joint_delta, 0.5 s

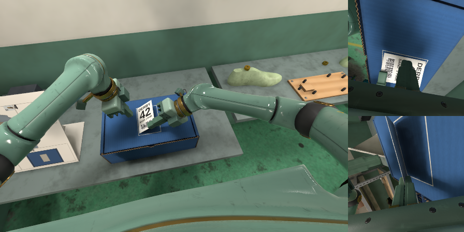R joints 45 35 -72 99 104 -47 51, 389 8 152, 0 83 -56, 0 -56 -83, 0. L joints 48 25 -54 98 98 -115 4, 437 80 178, 0 -26 -97, 100 -1 0, 0. Torso joints 476. Base. Head -12 57. Camera 96 -14 650, 53 -11 -84, -20 -98 0

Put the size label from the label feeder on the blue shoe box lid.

R497499499499498502498500 L500500500500500500500501 E499500
